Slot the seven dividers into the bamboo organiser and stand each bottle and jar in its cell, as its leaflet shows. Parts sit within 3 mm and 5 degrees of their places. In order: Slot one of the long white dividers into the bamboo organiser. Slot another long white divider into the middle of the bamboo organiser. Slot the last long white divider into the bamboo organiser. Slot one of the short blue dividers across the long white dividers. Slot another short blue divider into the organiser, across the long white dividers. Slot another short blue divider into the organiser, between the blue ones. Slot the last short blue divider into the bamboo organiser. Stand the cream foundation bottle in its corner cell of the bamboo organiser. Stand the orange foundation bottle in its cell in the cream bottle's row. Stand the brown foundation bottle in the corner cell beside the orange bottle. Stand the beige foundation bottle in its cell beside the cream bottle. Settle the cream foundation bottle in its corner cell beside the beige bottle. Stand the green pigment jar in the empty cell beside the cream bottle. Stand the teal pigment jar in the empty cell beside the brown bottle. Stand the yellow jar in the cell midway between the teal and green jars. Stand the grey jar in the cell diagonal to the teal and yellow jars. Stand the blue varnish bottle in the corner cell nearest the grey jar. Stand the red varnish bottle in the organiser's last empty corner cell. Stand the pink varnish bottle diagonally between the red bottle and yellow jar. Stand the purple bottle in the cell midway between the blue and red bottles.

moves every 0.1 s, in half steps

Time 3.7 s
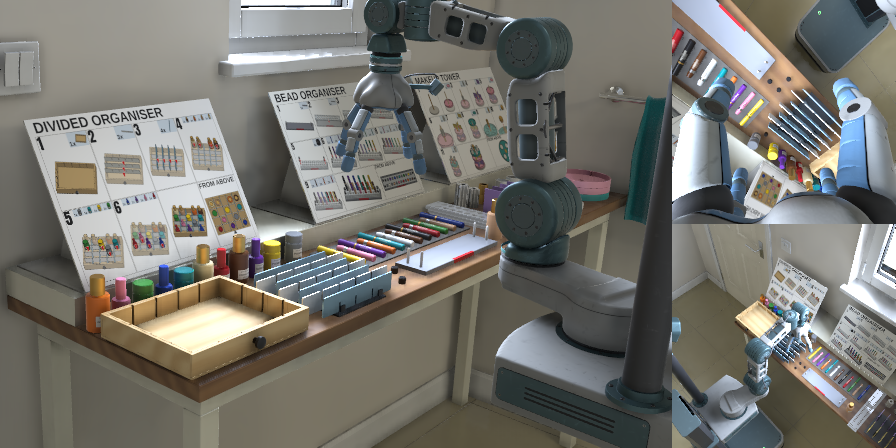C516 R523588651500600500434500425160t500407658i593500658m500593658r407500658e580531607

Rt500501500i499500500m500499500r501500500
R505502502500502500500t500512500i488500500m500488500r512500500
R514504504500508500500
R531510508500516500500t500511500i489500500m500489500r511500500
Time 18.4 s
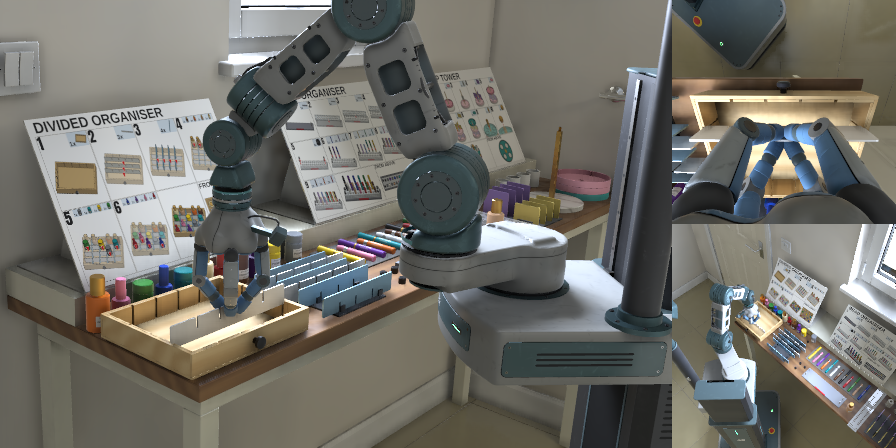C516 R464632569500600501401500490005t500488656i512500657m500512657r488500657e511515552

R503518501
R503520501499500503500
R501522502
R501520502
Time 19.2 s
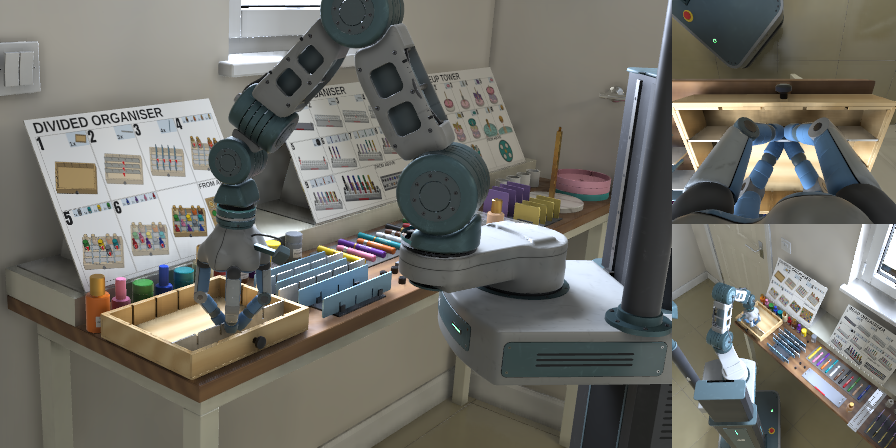C516 R464638569498600501401498490007t500487657i513500657m500513657r487500657e508517554

hold
Rt500503499i494500497m500494497r506500497
R500500500t500499500i501500500m500501500r499500500
Rt500498500i502500500m500502500r498500500
R500498500t500496500i504500500m500504500r496500500
R500496500i503500500m500503500r497500500
R500496500
Ri501500500
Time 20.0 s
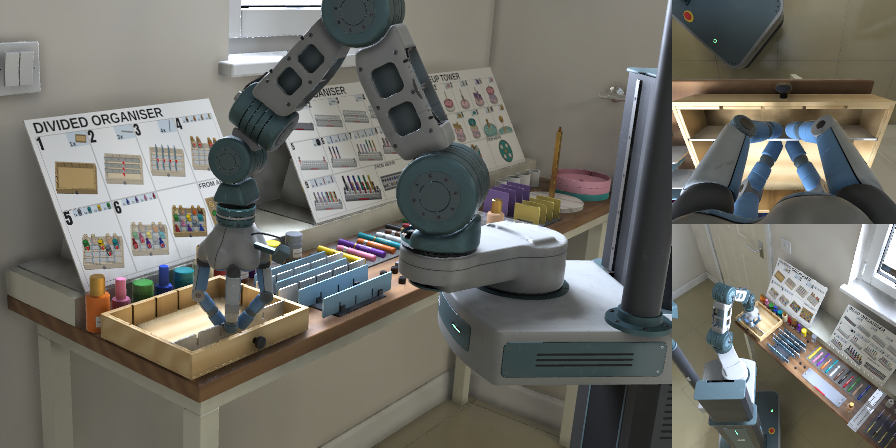C516 R464638569498600501401498490014t500484657i516500657m500516657r484500657e508517553

R500498500t500499500i501500500m500501500r499500500
Ri502500500m500502500r498500500
hold
R500498500
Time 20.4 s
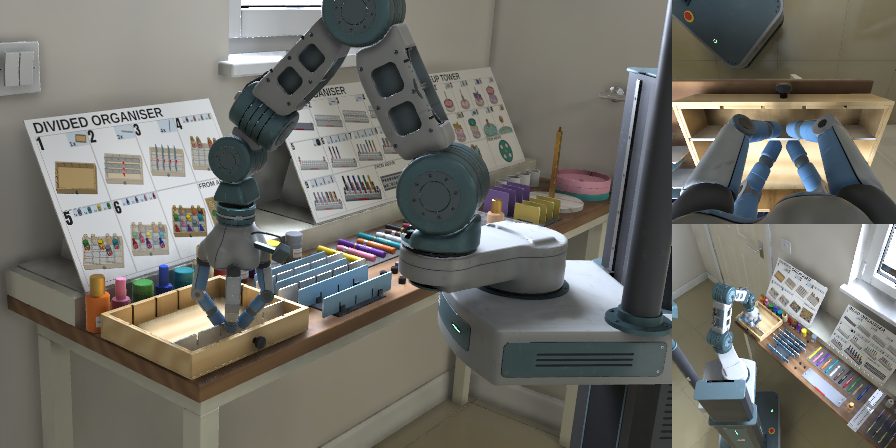C516 R464638569498600501401498490016t500483657i518500657m500518657r482500657e508517553

R500488500
R501474502
R506460511t500499500
R515456524
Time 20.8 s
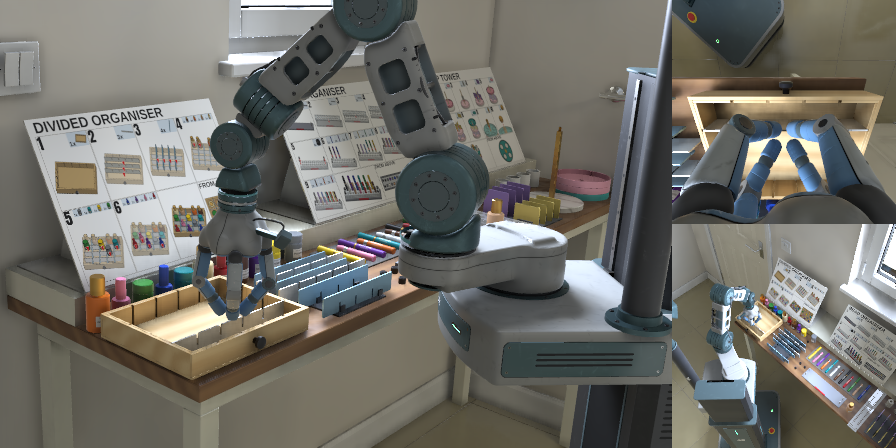C516 R465631570498600501401498490017t500482657i518500657m500518657r482500657e512514552

R530468548
R542486571499500498500
R550498587
R553500592
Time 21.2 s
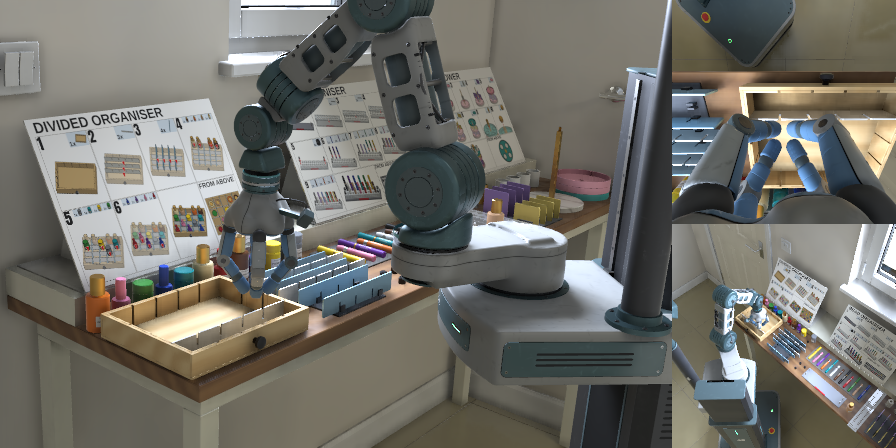C516 R473628586498600500401498490018t500482657i518500657m500518657r482500657e517512558

R556500593
R558500594501500497500e508502541
R557500594e506502542
R556500593e506502549
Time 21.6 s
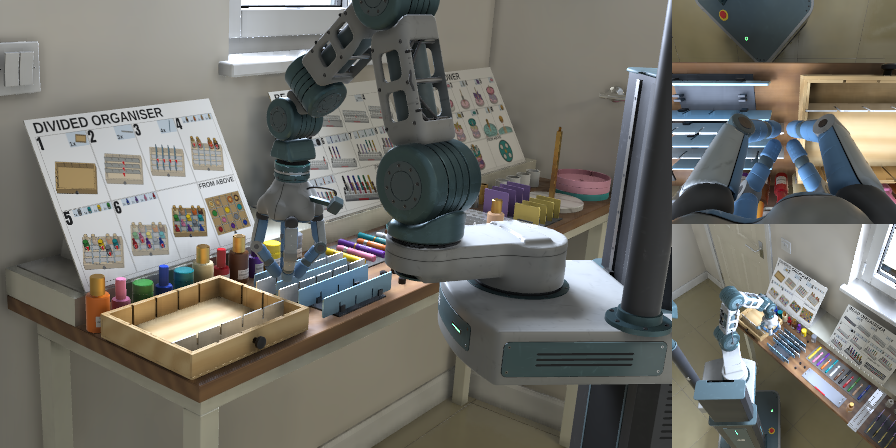C516 R485628606499600500401499489018t500482657i518500657m500518657r482500657e520512567

R555504591499502498500e506504554
R552506586
R543508572
R534510556
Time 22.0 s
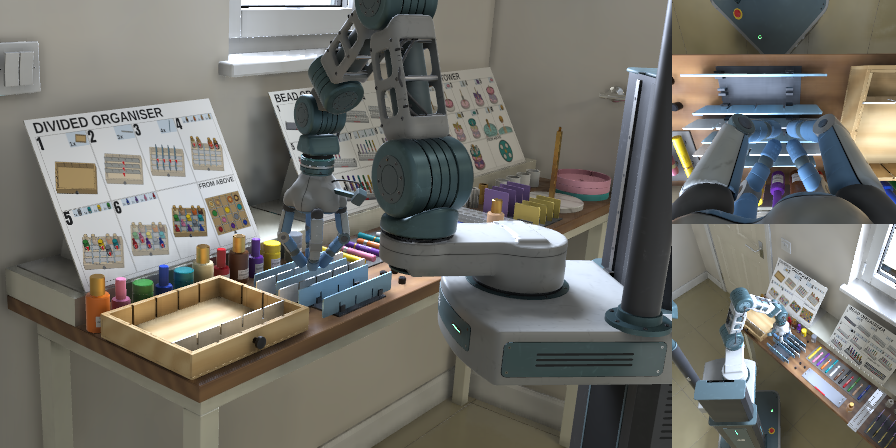C516 R495630623499600499400499490018t500482657i518500657m500518657r482500657e520513579

R521514536
R511514517
R505508504
hold
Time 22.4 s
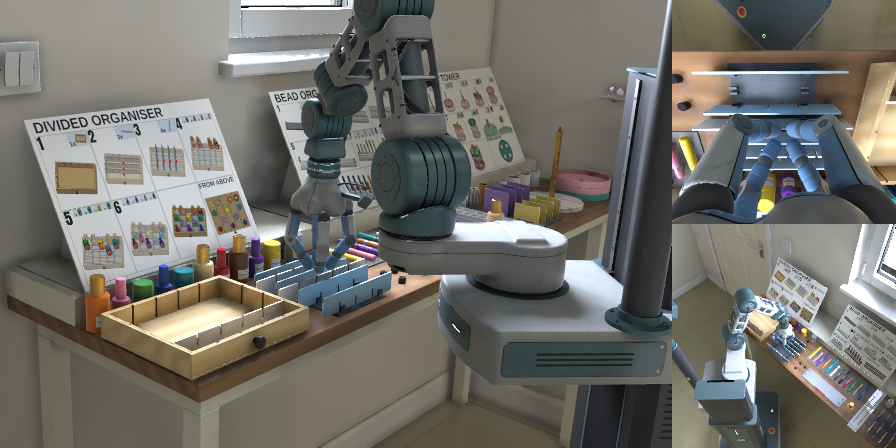C516 R497632627499600500400499490018t500482657i518500657m500518657r482500657e520514583

R500500500
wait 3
R506504506
R511510512
R513520516
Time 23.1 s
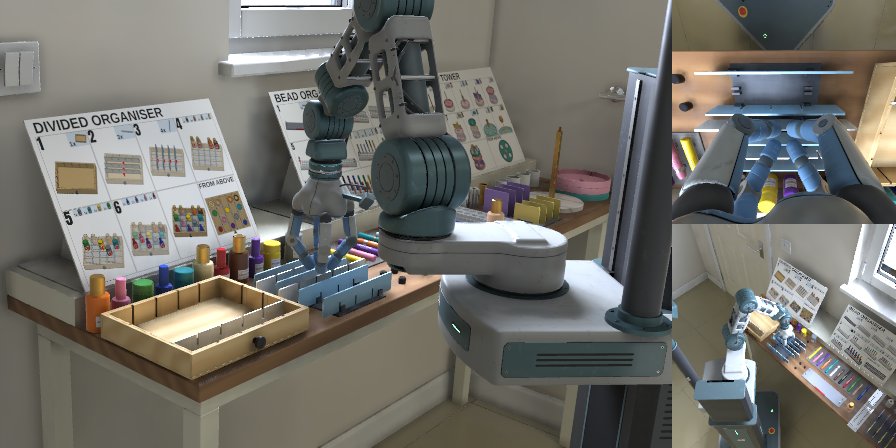C516 R498633628499600500400499490018t500482657i518500657m500518657r482500657e520514585

R510528515
R506526508499498498500
R501518502
R500510500502500499500
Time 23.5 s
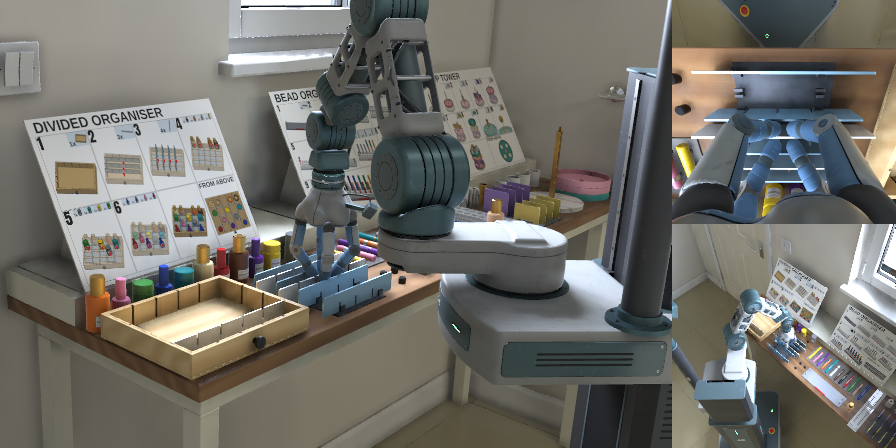C516 R500638630500600499401500489018t500482657i518500657m500518657r482500657e519516590

hold
hold
hold
Rt500504500i496500500m500496500r504500500
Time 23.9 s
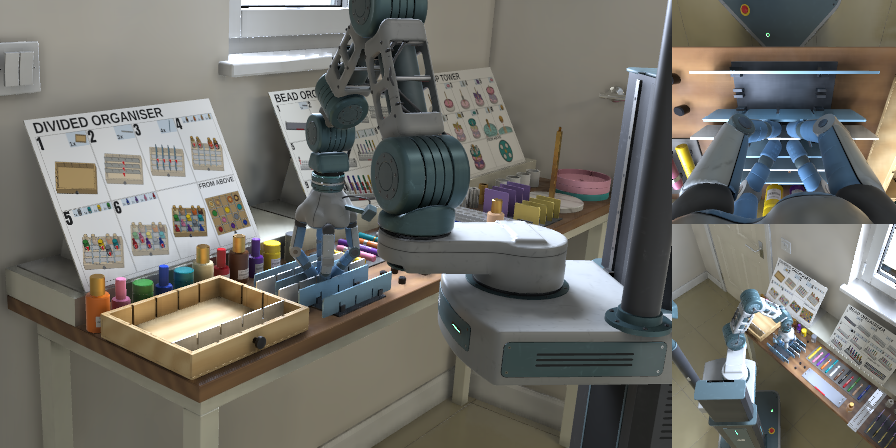C516 R500639630500600500401500490018t500482657i518500657m500518657r482500657e518516590

hold
Rm500496500
Rt500504500i496500500m500496500r504500500
Ri496500500m500496500r504500500
